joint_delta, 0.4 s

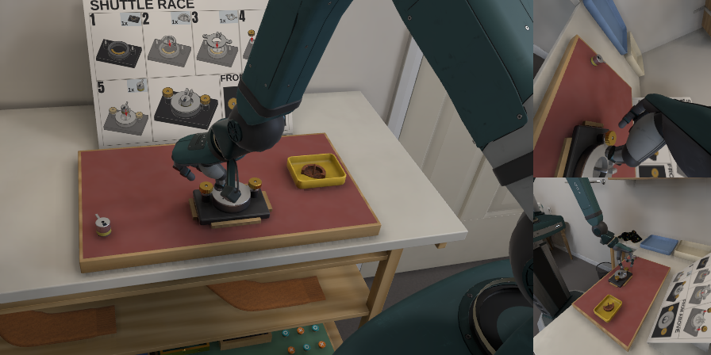R joints -6 46 115 -25 -37, 612 47 90, 24 -34 -91, 82 57 0, 24, tips 15 20 124, 15 73 125, 7 44 74. Torso joints 716. Base. Camera -46 398 689, 63 -47 -62, -53 -84 9

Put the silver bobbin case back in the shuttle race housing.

R458494489515490501t500500500i500500500m500500499 B500500500
